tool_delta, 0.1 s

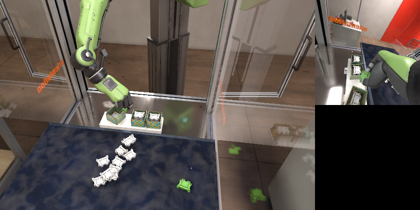R -120 572 635, 13 98 16, 80 -1 -59, 12, tips 15 28 124, 16 65 125, 6 45 63, -10 43 56. Camera 758, 0 67 75, 100 0 0

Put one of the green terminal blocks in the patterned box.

R492473505502497495488t502511497i501491498m500500500r500499501
